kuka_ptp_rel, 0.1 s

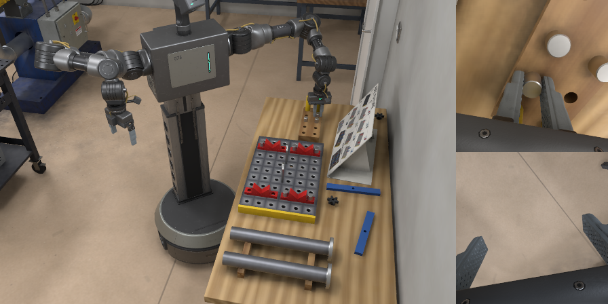R joints 147 56 -132 132 -77 27 -138, 376 -383 1172, 0 0 -100, 90 45 0, 110. L joints 92 98 -118 110 -66 -9 -101, 258 603 900, 0 0 -100, -37 -93 0, 20. Torso joints 814. Base. Camera 1838 -527 2238, -72 28 -64, 39 92 -3

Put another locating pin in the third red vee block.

L: PTP_REL {A1 0.17, A2 0.15, A3 0.43, A4 0.17, A5 -0.61, A6 0.09, A7 0.09}
L: GRIP(0.0)
